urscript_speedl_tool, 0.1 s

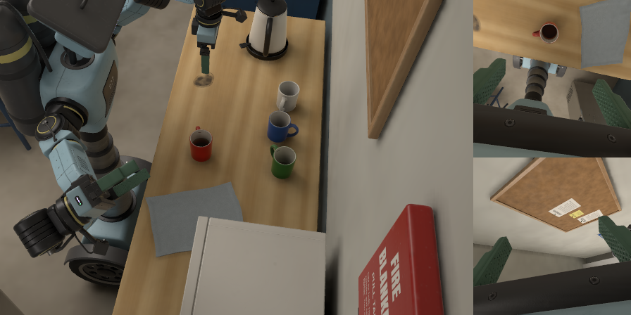R -143 812 517, 83 -27 49, 4 90 44, 110. L -25 1028 1053, 0 100 0, -12 0 -99, 110. Camera 2393, 4 82 56, 100 -5 0

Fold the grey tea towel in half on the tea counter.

speedl(in_tool([-0.035, 0.041, 0.008, -0.26, -0.08, 0.68]), a=5) # right
rq_move(0) # right
speedl(in_tool([0.000, 0.000, 0.000, 0.00, 0.00, 0.00]), a=5) # left
rq_move(0) # left
